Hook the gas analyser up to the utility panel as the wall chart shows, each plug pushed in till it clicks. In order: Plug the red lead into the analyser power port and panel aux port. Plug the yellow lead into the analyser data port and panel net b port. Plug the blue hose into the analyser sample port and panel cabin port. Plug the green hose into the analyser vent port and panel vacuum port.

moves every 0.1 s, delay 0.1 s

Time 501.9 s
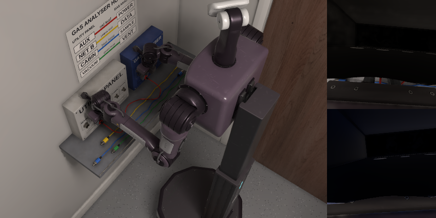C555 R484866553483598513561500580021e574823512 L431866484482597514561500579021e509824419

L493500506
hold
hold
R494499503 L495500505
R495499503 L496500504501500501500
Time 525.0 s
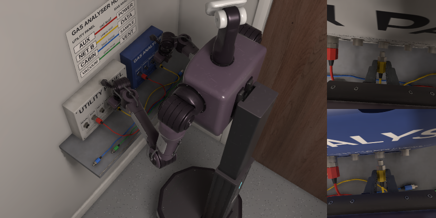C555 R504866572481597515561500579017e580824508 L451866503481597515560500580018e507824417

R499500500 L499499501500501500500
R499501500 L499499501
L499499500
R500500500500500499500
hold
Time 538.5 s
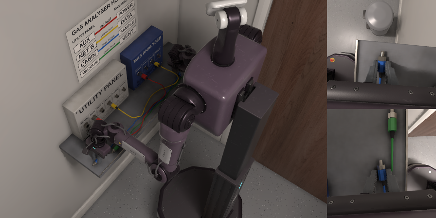C555 R533888577514597520583500444021e599823515 L430889443486597481420500560016e509824401

hold
R502503500500500500480
hold
hold
hold
hold
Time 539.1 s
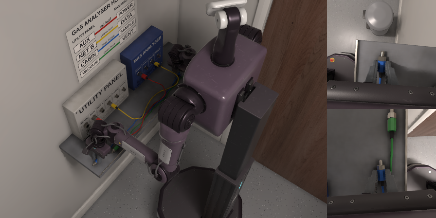C555 R533888577514597520583500444016e599823515 L430889443486597481420500560016e509824401

hold
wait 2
R501499500
R500496500500500501500
R499496501
R498497501
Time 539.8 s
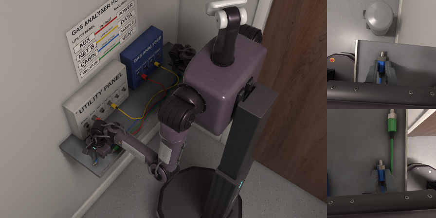C555 R533888577513597519583500444016e599823514 L430889443486597481420500560016e509824401

R497499502
R496500502
R496501502
R496502502500501500514
R498501501500500500506
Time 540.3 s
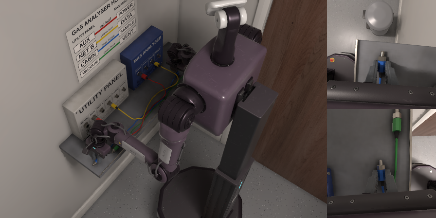C555 R531888578513597519583500444016e597823516 L430889443486597481420500560016e509824401

hold
hold
hold
R501501500
hold
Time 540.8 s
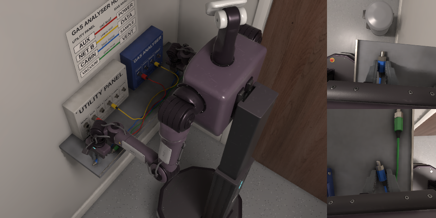C555 R530888579513597519583500444022e597823516 L430889443486597481420500560016e509824401

R500501499
R500501499500500501479
hold
hold
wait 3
R501499499 L502498500
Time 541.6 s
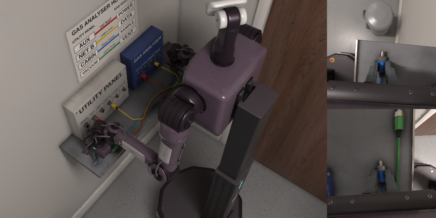C555 R530889579513597519583501444016e597823516 L430889443486597481420500560016e509824401

R502496499 L503495500
R504492499 L504491500
R505488498500500499500 L505487500500501501500
R506486498499499499500 L508484498500502500500
R508485498 L511482497500502500500
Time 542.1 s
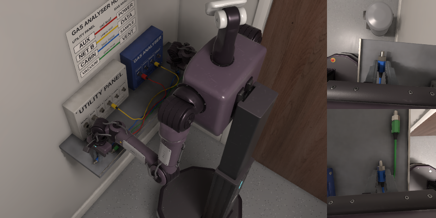C555 R532885578513597519583500444016e598823515 L432885443485597481421500561016e509823398

R511486495500498500500 L514483496500503500500
R514487493500496500500 L517485495500505500500
R516487491500494500500 L519487494500506500500
R517488489500493500500 L520489494500507500500
R517490488500492500500 L519489495500508500500
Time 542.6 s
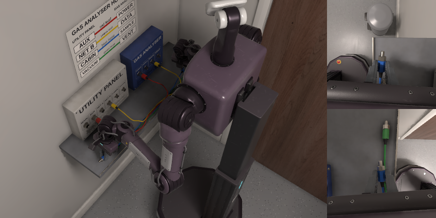C555 R539877574511597520588500452016e605822508 L442876440483597483428499569016e513820387

R516491489500491500500 L518488497500509500500
R513491491500490500500 L516487501500509499500
R510490493500490500500 L515488504500509499500
R507490493500490500500e503500487 L515489507500510500500
R505490491500489500500 L516490508500511500500
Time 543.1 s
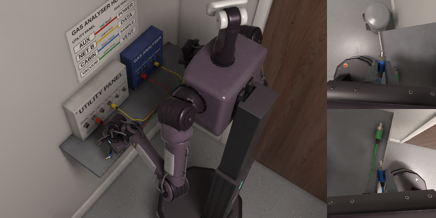C555 R545872569507597521595500468016e610821501 L450870441481597486440500580016e516818380

R504490489500488499500 L517490509500511500500
R503490488500487500500 L517490510500511500500
R501489488500487500500 L516491512500511500500
R499489488500487500500 L515492513500512500500
R498490489499486500500 L513493513500512500500
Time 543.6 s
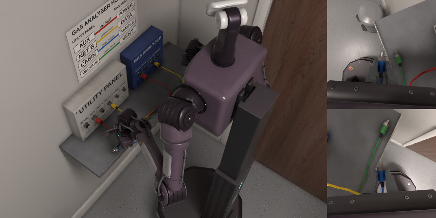C555 R546867563502597523600500492016e613820493 L459865446478597490458500591016e513814374

R497490490499486500500 L512493514500511500500
R496491490500487500500 L512493515500510500500
R496492490500488500500 L511493516500510500500
R495493491500488500500 L511494517500511500500
R493493491500489500500 L512494517501511499500
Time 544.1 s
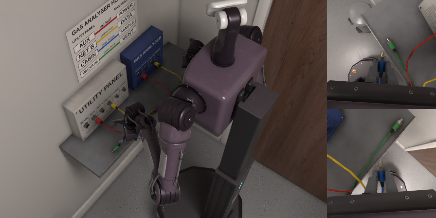C555 R544862558497597522599500517016e611820487 L465861455476597494479500598016e508813373

R491493490500489500500 L512494518501510499500
R490494490500488500500 L511495518500510500500
R488495491500489500500 L509496518500510500500
R485495492500489500500 L509498518500510500500
R485496492499489500500e486503498 L508498518500510500500
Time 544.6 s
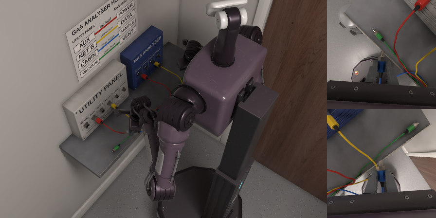C555 R537859553492597521592499538016e608820485 L471859465476597500499500600016e504815378

R487496492499490500500 L507496518500509500500
R489497492500492500500 L506496516501508500500
R490497493500493501500 L505497514501507500500
R492498494500494501500 L503497511500505500500
R493499496500496500500 L502497508500504500500
